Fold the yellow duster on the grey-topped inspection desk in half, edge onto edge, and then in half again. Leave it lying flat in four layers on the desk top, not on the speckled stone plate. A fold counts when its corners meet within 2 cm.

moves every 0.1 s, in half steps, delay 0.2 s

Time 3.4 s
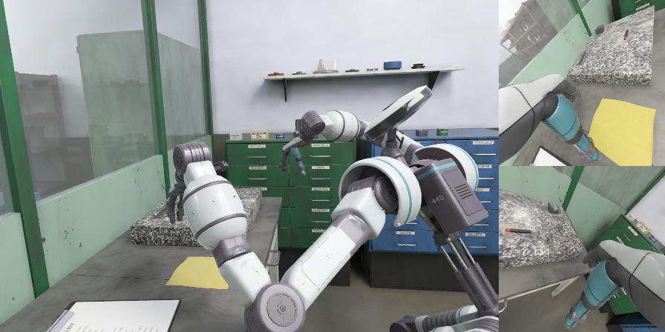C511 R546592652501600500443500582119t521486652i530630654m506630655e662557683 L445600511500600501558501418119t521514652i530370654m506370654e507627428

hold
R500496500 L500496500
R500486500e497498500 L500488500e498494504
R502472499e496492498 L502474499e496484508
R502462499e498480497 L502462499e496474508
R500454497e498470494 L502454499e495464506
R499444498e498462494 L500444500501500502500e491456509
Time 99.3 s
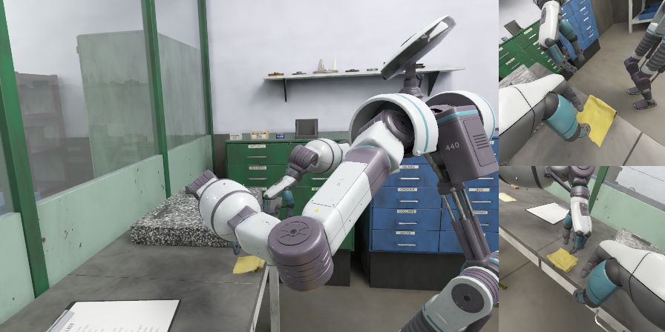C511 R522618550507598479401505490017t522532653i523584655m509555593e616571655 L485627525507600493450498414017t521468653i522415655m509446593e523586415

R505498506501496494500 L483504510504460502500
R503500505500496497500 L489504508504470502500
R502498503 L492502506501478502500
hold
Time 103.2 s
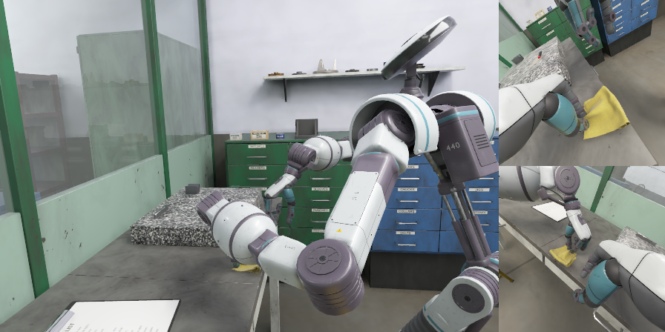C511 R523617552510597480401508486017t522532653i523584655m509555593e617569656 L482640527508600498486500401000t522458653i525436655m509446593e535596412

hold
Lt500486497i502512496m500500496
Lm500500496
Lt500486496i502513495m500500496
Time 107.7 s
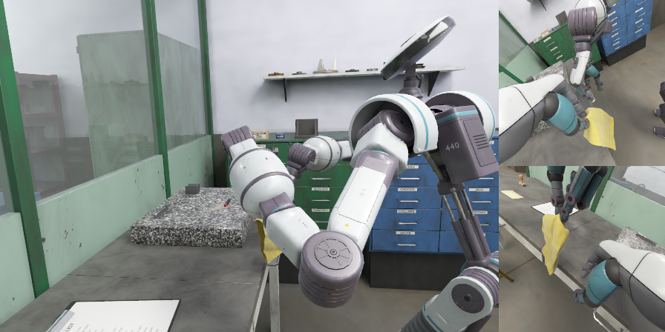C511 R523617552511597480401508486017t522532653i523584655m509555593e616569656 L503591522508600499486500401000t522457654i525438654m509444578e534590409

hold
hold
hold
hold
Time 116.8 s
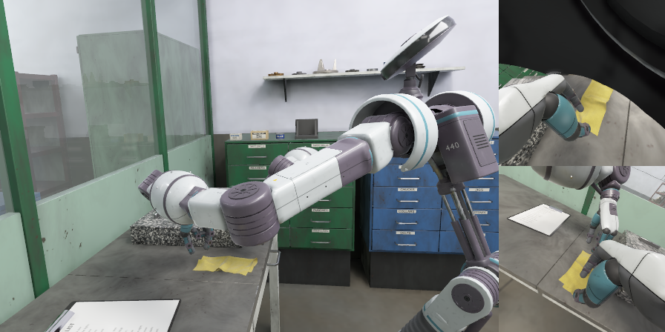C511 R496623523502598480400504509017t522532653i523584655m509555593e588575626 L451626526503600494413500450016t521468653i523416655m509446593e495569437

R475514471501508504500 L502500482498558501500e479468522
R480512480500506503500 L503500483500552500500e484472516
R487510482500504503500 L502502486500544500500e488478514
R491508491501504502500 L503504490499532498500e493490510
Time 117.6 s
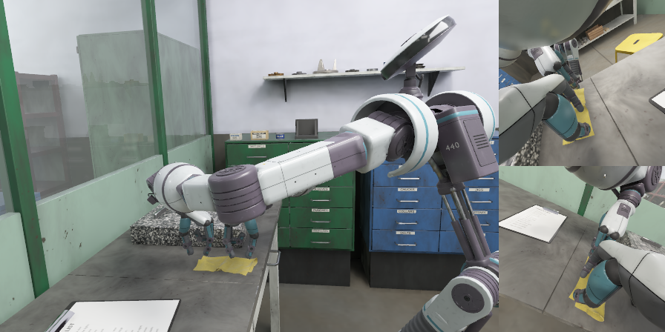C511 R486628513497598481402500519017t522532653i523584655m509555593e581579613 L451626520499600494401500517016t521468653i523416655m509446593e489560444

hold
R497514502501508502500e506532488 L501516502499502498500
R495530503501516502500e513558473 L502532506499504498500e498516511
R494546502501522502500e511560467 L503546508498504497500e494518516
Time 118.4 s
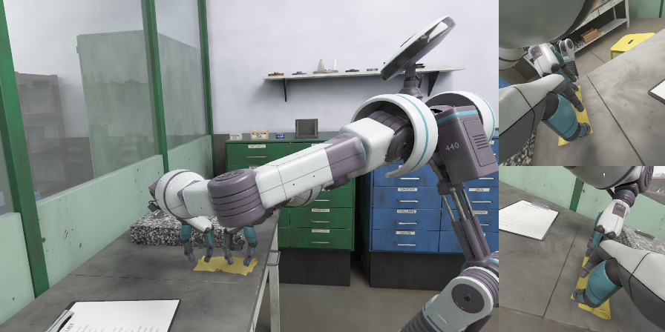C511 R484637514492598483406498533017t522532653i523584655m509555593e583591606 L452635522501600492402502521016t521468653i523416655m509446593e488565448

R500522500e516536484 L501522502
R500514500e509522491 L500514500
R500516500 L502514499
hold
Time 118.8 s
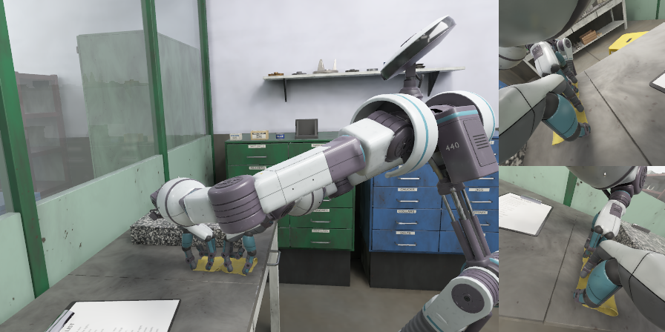C511 R484641514491598485407498537016t522532653i523584655m509555593e586597603 L452640522501600492402503522016t522468653i523416655m509446593e488567449

Rt499498501 L497514500t499500500
Rt499497501
hold
Rt499499501i500498500 Lt499498500i500501500
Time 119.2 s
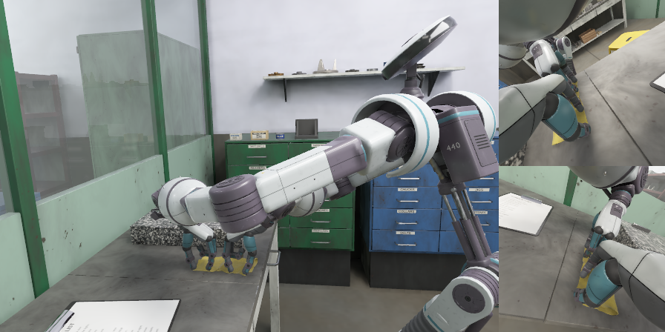C511 R484641514492598484407498537015t522534653i523584655m509555593e586597603 L452640522500600492402501522017t522468653i523416655m509446593e488567449

Rt500503500i501495500 Lt499495500i500505500
hold
Rt500504500i501495500 Li501505500
Ri500495500 Lt500495500i501505500
Rt500504500i500495500 Lt500494500i501505500
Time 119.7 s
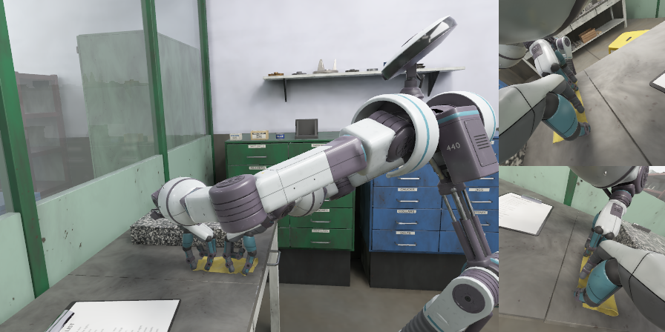C511 R485641513492598484407498537012t521534653i524580655m509555593e586597603 L452640522499600492402501522013t522466654i523420655m509446593e488567449

Rt500505500i501494500 Li501506500
Ri501493500 Lt500493500i501506500
Rt500505500i501493500 Lt499493500i500506500
R497516502t499505500i500497499 Lt499493499i500507499
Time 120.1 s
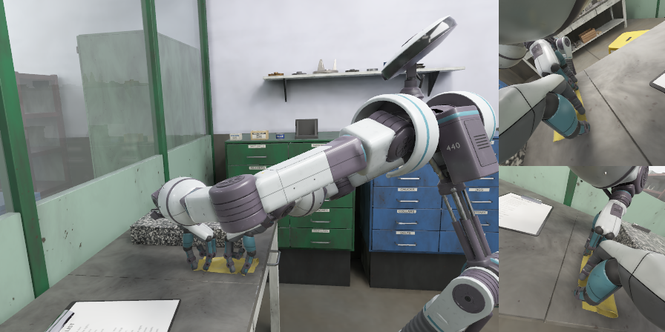C511 R484641514491598484407498537007t522537653i524576656m509555593e586597603 L452640522500600492402501522008t522464654i524425655m509446593e488567449

Rt499504500 L499514498t500492499i501508499
Rt499504500i500499499 Lt500492499i501503499
Rt499505500
Rt499505500 Lt499496500
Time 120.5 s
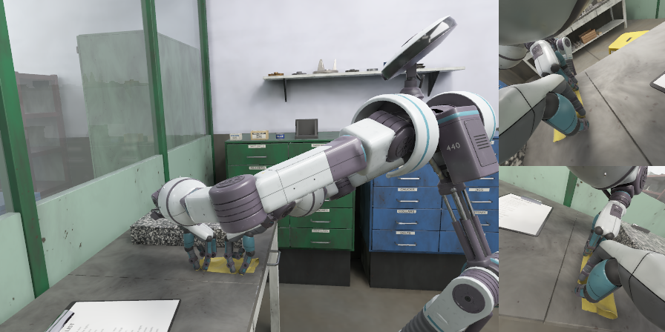C511 R484641514491598485407497537002t522542653i524575656m509555593e586597603 L453640522500600492402502522000t522456653i524429656m509446593e488567449

Rt499505500 Lt499496500
Rt499504500 Lt499496500
Rt499504500 Lt499495500
Rt499504500 Lt500494500
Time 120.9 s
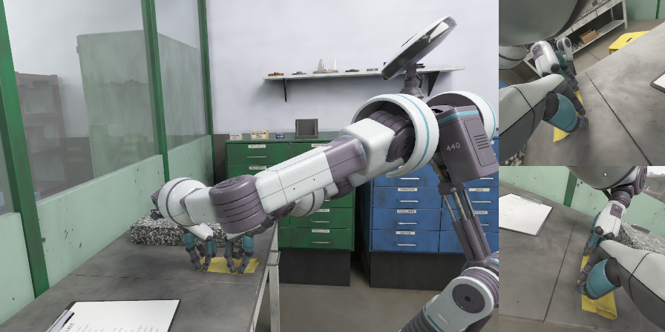C511 R484641514490598485407497537000t522549653i524575655m509555593e586597603 L453640522501600492402502522000t522451654i524427656m509446593e488568449

Rt499504500 Lt500496499i500505499
Rt500502499i501496499 Lt500492497i501510497m500500497
Rt500505498i501492498m500500498 Lt501488495i502514496m500501496
Rt501509496i502487496m500499496 Lt501487495i502514495
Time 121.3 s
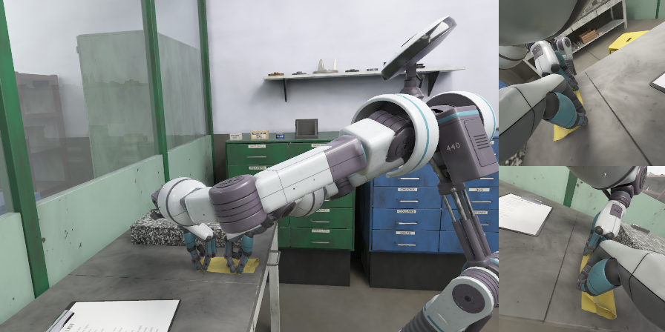C511 R484641514490598485407497537000t522553653i524574655m509555593e586597603 L452640522500600492402502522000t522449654i524429655m509446592e488567449

Rt501510496i502486496 Lm500500496
R498514501i502487496m500500496 L502512499m500500496
Rm500500496 Li502513496m500500496
R497514500m500500496 L502512499m500500496
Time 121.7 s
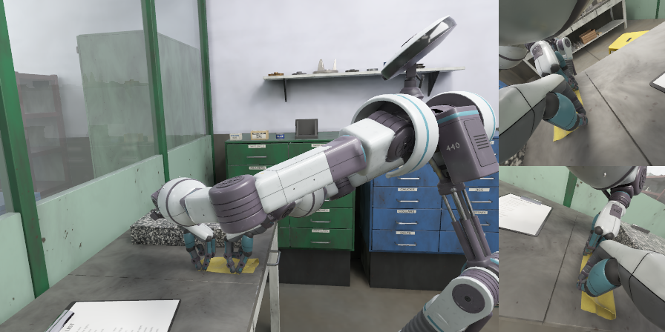C511 R484642514490598485407496537000t522554652i524573655m509554589e586597603 L453640522500600492402502522000t522449653i524430655m509447587e488567449

Rm500500496 L502512499m500500496
R496514501m500500496 Lm500500496
Rm500500496 L503512498m500499497
R496514501m500500496 Lm500499498
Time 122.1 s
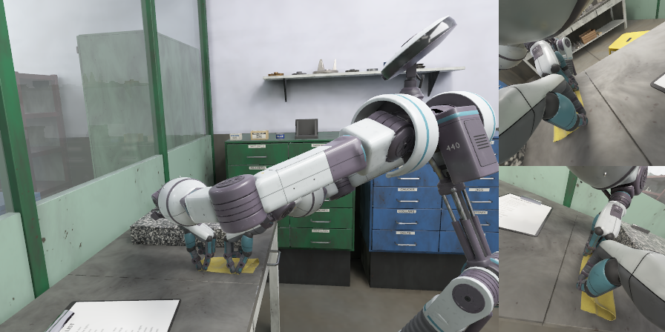C511 R483642514490598485407496537000t522553652i524572655m509554583e586597603 L453640522500600492402502522000t522449654i524430655m509447582e488567449

R494514502m500501497 Lm500498498
L502512499
Rm500501499
hold
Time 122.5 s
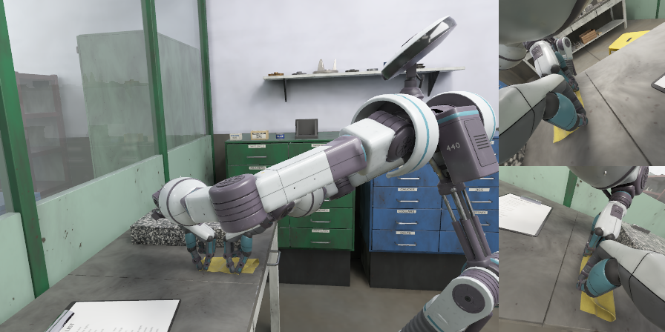C511 R483642514490598485407497537000t522553653i524572655m509555579e585597603 L453640522500600492402502522000t522449654i524430655m509445579e488567448

L502512499
hold
hold
hold
R496502501 L499500498
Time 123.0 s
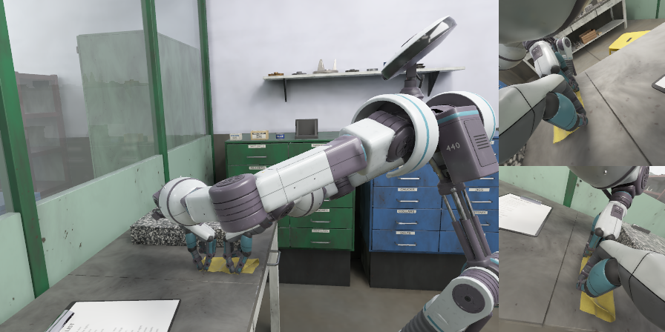C511 R483642514490598485407497537000t522553652i524572655m509556579e585597603 L454640522500600492402502522000t522449654i524430655m509444579e488567448

R495490503500498500500 L500488500499498496500
R495478503502494503500 L500476503501498494500
R499470506502492506500 L502468506500496493500e495490506
R503468508502490506500 L506468508498496494500e493484507
R503472510502492506500 L506472508498496494500e495488506
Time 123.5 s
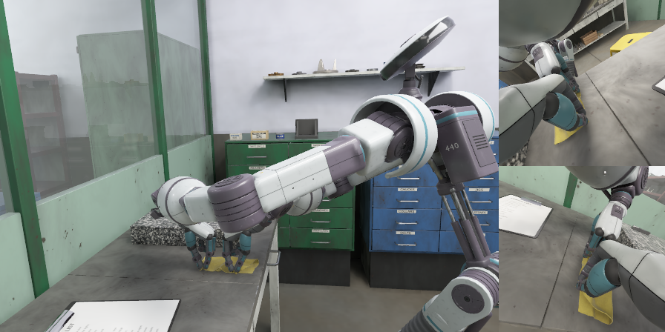C511 R482639514490598486406495535000t522553652i524572655m509556579e585595605 L454637522503600492402505521000t522449654i524430655m509444579e488565448

R499484508501494504500 L502484506498498494500e498496504
R498496501
hold
hold
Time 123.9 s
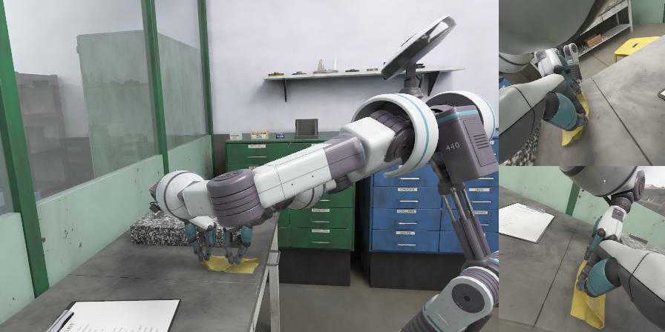C511 R482634516486598486405491530000t522553652i524572655m509556579e585593608 L455632524507599491402509519000t522449654i524430655m509444579e487564450

hold
R502488506500498500500 L502488506500498500500
R503474515500494500500 L503476515500496500500
R504462526500492500500 L504464526500496500500e494490509
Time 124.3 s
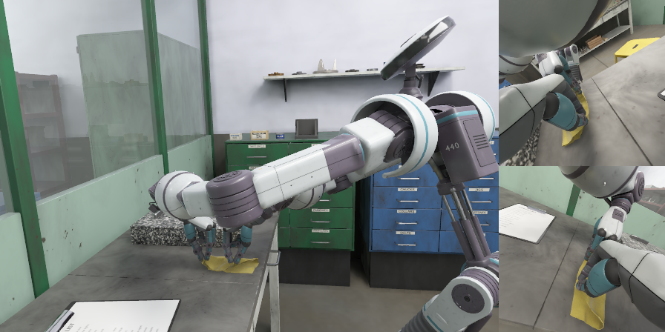C511 R482634516486598486405491530000t522553652i524572655m509556579e585593608 L455632524507599491402509519000t522449654i524430655m509444579e487564450

R506460535500492500500e511484536 L507462534500494500500e491488514
R508462541500492500500e516486540 L508460541e491494519
R507468544500492500500 L509468543500496500500e490502524
R508474541499492498500 L508476541500496500500e490500524
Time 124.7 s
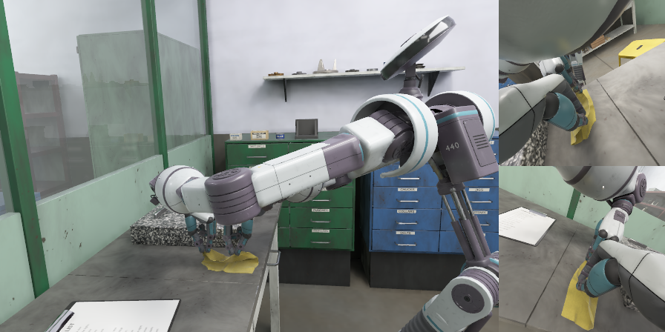C511 R483627521487598485404491526000t522553652i524572655m509556579e586589613 L455625528507599491402509516000t522449654i524430655m509444579e486562451

R506484535499494498500 L506486533500496500500e492500520
R504492522 L504492519
hold
hold
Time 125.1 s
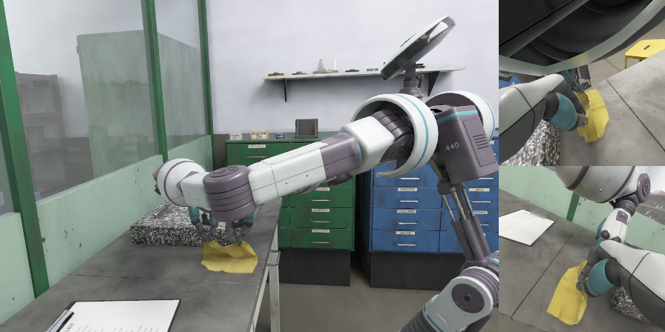C511 R485622530488598484402491520000t522553652i524572655m509556579e590586622 L457620537507599491401508513000t522449654i524430655m509444579e484562456

hold
R501478509500498500500e491456521 L499478506501496502500
R503452518500496500500e490432537 L499452513501490502500
R505424531500494500500e492404547 L500426520501486504500
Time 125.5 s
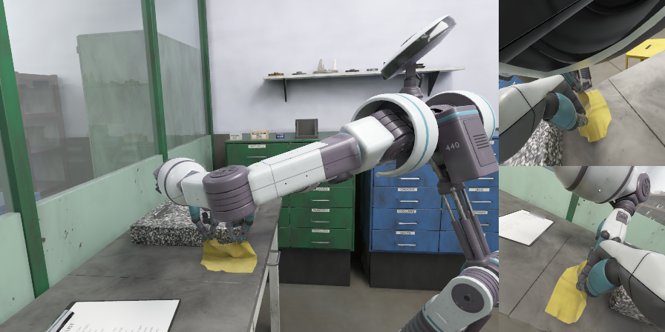C511 R485622530488598484402492520000t522553652i524572655m509556579e590584623 L457620537508599491401509513000t522449654i524430655m509444579e484562457

R510416535499492498500e499404550 L501416522500484507500
R507408544499490498500e506386557 L498408528500482507500
R506414550498490497500e514392554 L497414534500480507500
R503420552498490497500e521400549 L496424540502482506500
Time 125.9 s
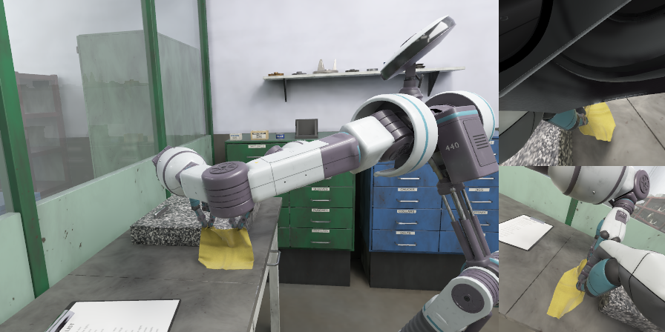C511 R486606536489598484402491516000t522553652i524572655m509556579e589564633 L457604541504600493400504503000t522449654i524430655m509444579e483559457

R502436550498492497500e523406542 L497440537501484504500e490482517
R501458539497494500500e521434532 L498460531500488503500e490482517
R499476530 L498476521500492503500
R501494514499498498500 L499494513
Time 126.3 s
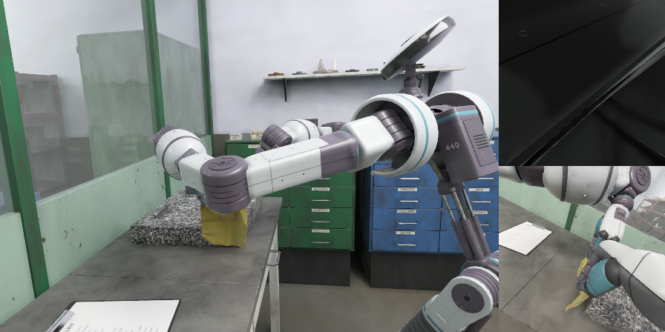C511 R487592546491598482401493510000t522553652i524572655m509556579e593545642 L456590548501600493400501490000t521449654i524430655m509444579e481555461

hold
hold
hold
hold
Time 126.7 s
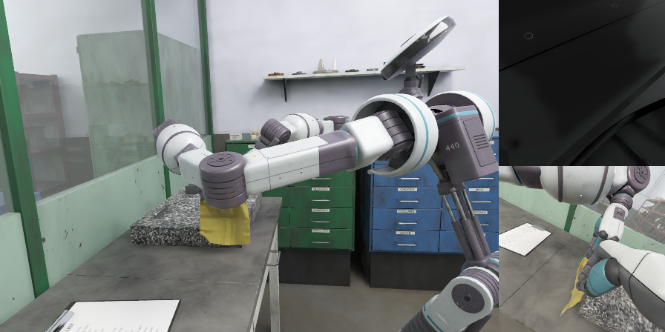C511 R487590549492598481401493508000t522553652i524572655m509556579e595544643 L456588551501600493401500488000t521449654i524430655m509444579e480555462

hold
R500500500
hold
hold
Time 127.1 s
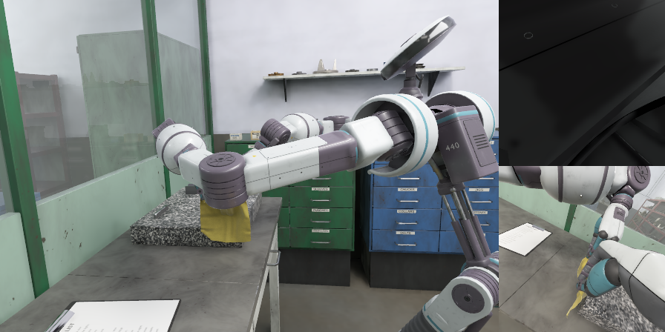C511 R487590549492598481401493508000t522553652i524572655m509556579e594544643 L456588551500600493401500488000t521449654i524430655m509444579e480555462

hold
hold
hold
hold
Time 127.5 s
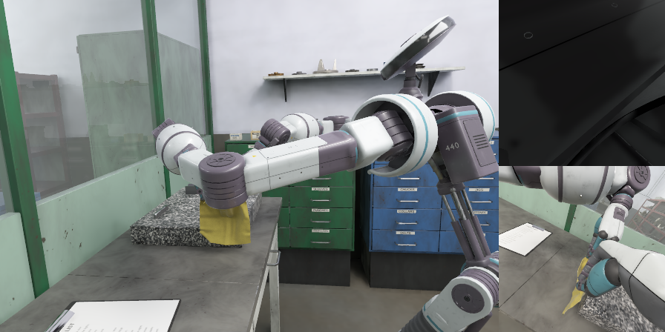C511 R487590549492598481401493508000t522553652i524572655m509556579e594544643 L456588551501600493401500488000t521449654i524430655m509444579e480555462

hold
hold
hold
hold
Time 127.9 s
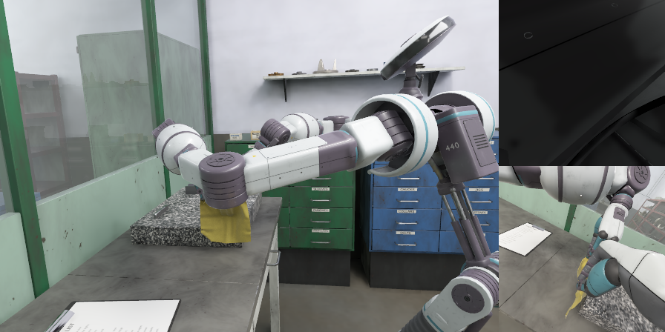C511 R487590549492598481401493508000t522553652i524572655m509556579e594544643 L456588551501600493401500488000t521449654i524430655m509444579e480555462

hold
hold
hold
hold
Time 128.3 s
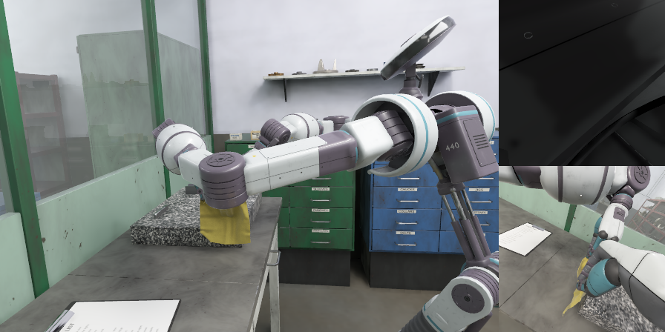C511 R487590549492598481401493508000t522553652i524572655m509556579e594544643 L456588551501600493401500488000t521449654i524430655m509444579e480555462

hold
hold
hold
hold
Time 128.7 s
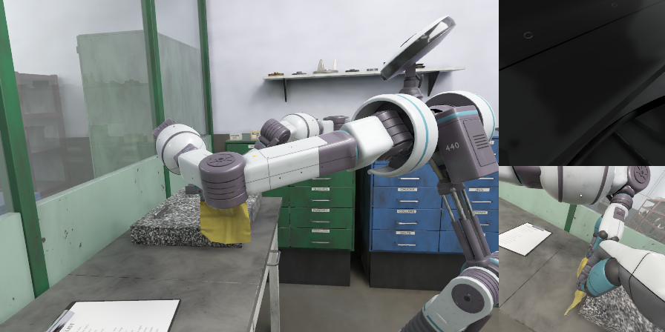C511 R487590549492598481401493508000t522553652i524572655m509556579e594544643 L456588551501600493401500488000t521449654i524430655m509444579e480555462

hold
hold
hold
hold
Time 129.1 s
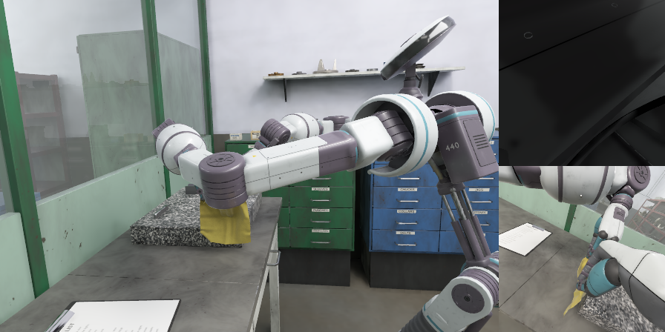C511 R487590549492598481401493508000t522553652i524572655m509556579e594544643 L456588551501600493401500488000t521449654i524430655m509444579e480555462

hold
R500502500 L500502500
R499512498 L500512497
R500524493 L500524493
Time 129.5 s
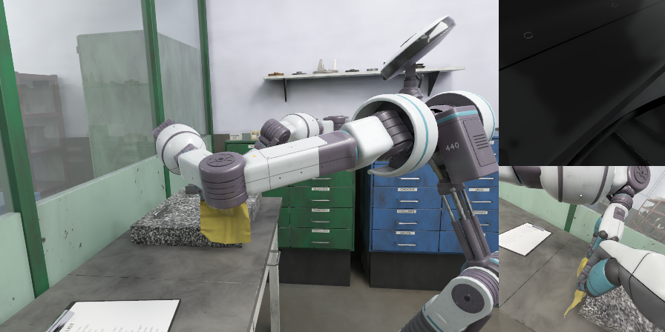C511 R487590549492598481401493508000t522553652i524572655m509556579e594544643 L456588551501600493401500488000t521449654i524430655m509444579e480555462

R498530484498498501500 L498530484
R499528474 L496526474500502500500
R497524465498498501500 L496522461502502499500
R497522455497496502500 L496522454500504497500
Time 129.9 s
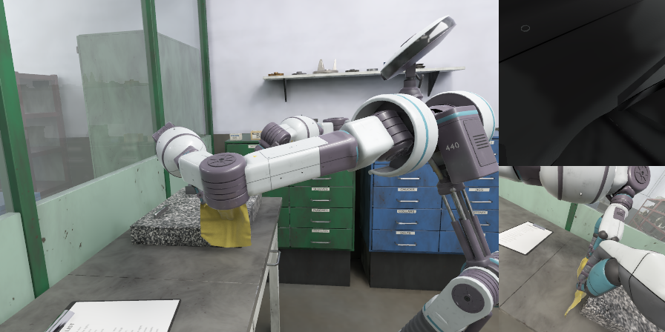C511 R486594546492598481401493507000t522553652i524572655m509556579e593548642 L456593549501600493401500488000t521449654i524430655m509444579e481555459

R498524450 L498522450500504497500
R498528450497496502500 L497526451500504497500
R497534451498496504500 L495532449500504497500
R498542450497496502500 L495542449499504498500
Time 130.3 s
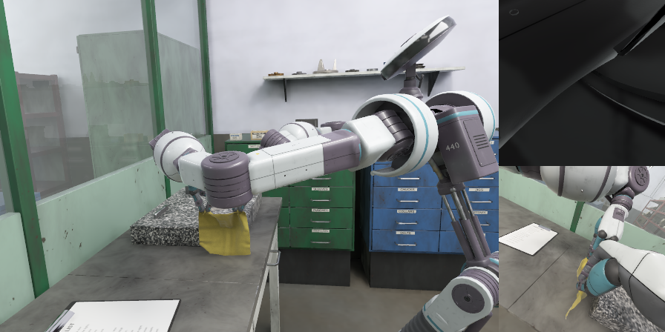C511 R486599537491597479400492506000t522553652i524572655m509556579e590552637 L456597539502600493400501491000t521449654i524430655m509444579e484551451

R496552446497498502500 L496552444499504498500
R496560439495496503500e488578459 L494560437500506497500
R495570432495496503500e492604451 L494568430500506497500
R496574426495496503500e491596447 L494574426500506497500
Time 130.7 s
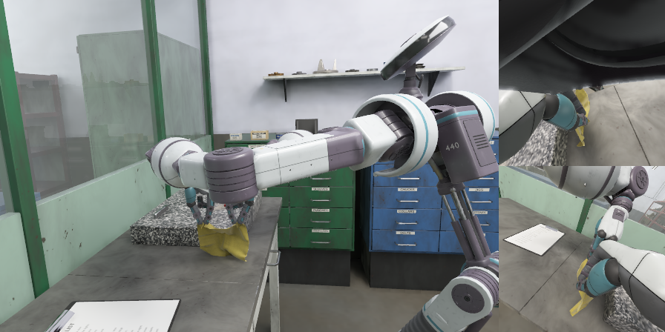C511 R485607528490597477400491504000t522553652i524572655m509556579e587557633 L455605530503600493400502494000t521449654i524430655m509444579e486548445

R496576426495496503500e490576445 L495574425500506497500
R495574425494494505500e502596437 L494572423500506497500
R496572429e517626424 L494570426499506498500
R495570432496496505500e523628419 L494568430499504498500
